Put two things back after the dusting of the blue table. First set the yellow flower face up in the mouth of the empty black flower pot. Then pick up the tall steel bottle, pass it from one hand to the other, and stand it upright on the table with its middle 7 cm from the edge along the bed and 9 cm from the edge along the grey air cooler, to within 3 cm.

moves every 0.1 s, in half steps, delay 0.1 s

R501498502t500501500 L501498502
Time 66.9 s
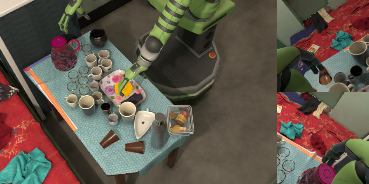C558 R417800541500600500421500438118t515472641i523610644m506610644e497686601 L488811454500600499579501561118t515527641i523390644m506390644e561687511

R510506492500496500500t500506502i500494500m500494500
R527520476500488500500t500511502i500488500m500488500
R544534458500482500500t500511504i500488500m500488500
R558544445500476500500t500512501i500488500m500488500
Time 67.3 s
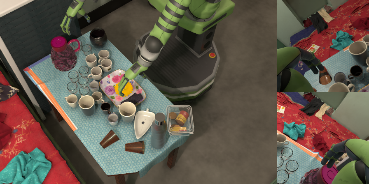C558 R420802538500600500424500435105t515481643i523601644m506601644e496686601 L488811455500600499579500561118t515527641i523390644m506390644e561687511

R571552436498472499500t500509499i500488500m500488500
R578558432498468499500t500505498i500488500m500488500
R580560430498466499500t500505500i500488500m500488500
R582560431498466499500t500506501i500488500m500488500
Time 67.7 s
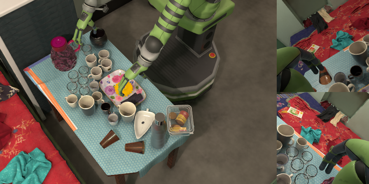C558 R434813525500600500438500421079t515490646i523584644m506584644e486690600 L488811455500600499579500561118t515527641i523390644m506390644e561687511

R580558430498468499500i500489500m500489500
R579560430498468499500t500507499i500495500m500495500
R579560430498468499500t500507501i500497500m500497500
R580560432498468499500t500510502
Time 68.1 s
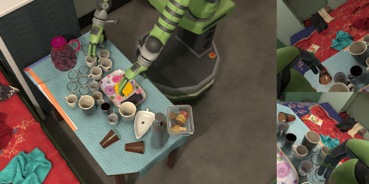C558 R446823514500600500453500412062t515498644i523574644m506575644e481695596 L488811455500600499579501561118t515527641i523390644m506390644e561687511

R580560430498468499500t500504501i500496499m500498499
R579562428498466499500t500515502i499489497m500494498
R574562431500468500500t500503500i500501500m500499500
R568556437500472500500i500503501
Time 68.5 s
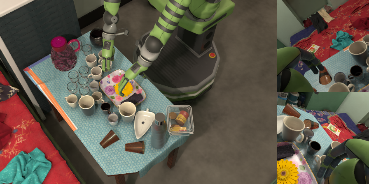C558 R460834500500600500472500404044t515510647i523566642m506570642e477705587 L488811454500600499579501561118t515527641i523390644m506390644e561687511

R559544449498476499500t500497499i501506501m500503501
R548534461498480499500
R529522475498488499500i500501500
R516512488
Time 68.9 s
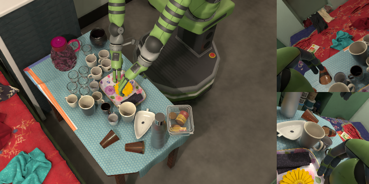C558 R470843491500600500486500401050t515508646i523573643m506573643e477715579 L488811454500600499579500561118t515527641i523390644m506390644e561687511

hold
hold
hold
hold
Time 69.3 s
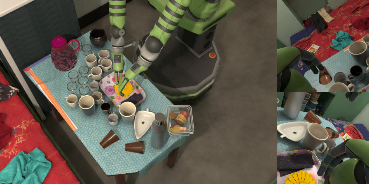C558 R471844490500600500487500401050t515508646i523573643m506573643e477717578 L488811454500600499579500561118t515527641i523390644m506390644e561687511

hold
R501496504
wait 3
R505524495t500501500
R511552489t500505501i500498500m500499500
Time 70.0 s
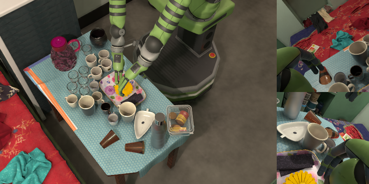C558 R471843490500600500487500401050t515508646i523573643m506573643e476716578 L488811454500600499579500561118t515527641i523390644m506390644e561687511

R516570486t500501500i500499500
R514566487
R513556491
R510548494e479548486
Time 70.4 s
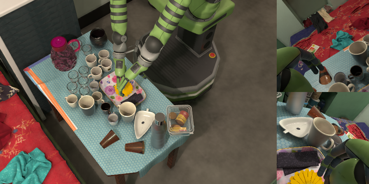C558 R473854488500600500488500401047t515510646i523572643m506572643e475725574 L488811454500600499579500561118t515527641i523390644m506390644e561687511

R506540500e477540492
R501534502e481534495
R501520502
hold
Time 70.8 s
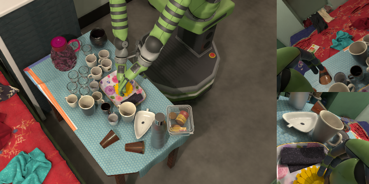C558 R474863487500600500487500401047t515510646i523572643m506572643e472733571 L488812455500600499579500561118t515527641i523390644m506390644e561687511

hold
hold
Rt500503500i500498500m500498500
Rt500505500i500496500m500495500
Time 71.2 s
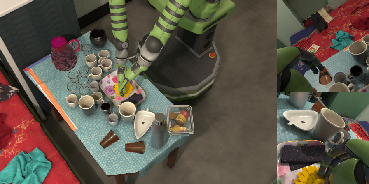C558 R474863487500600500487500401047t515510646i523572643m506572643e472733571 L488811454500600499579500561118t515527641i523390644m506390644e561687511

R500500500t500505500
Rt499505500i500496500m500495500
Rt499505500i500496500m500495500
Rt500505500i500496500m500495500
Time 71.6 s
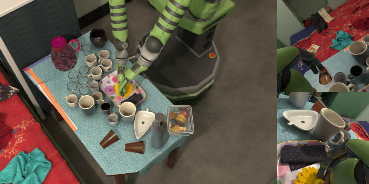C558 R474864487500600500487500401036t515516647i523568643m506567643e472734571 L488811454500600499579500561118t515527641i523390644m506390644e561687511

Rt500499500i500496500m500495500
Rt500499500i500496500m500501500
Ri500496500
Ri500499500m500501500
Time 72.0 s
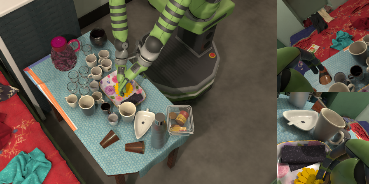C558 R474863487500600500487500401031t515517647i523563644m506564644e472734571 L488811454500600499579500561118t515527641i523390644m506390644e561687511

Rt500504500i500498499m500497499
Rt500507501i499497499m500495499
Rt500506500m500497499
Rt500506500m500497499
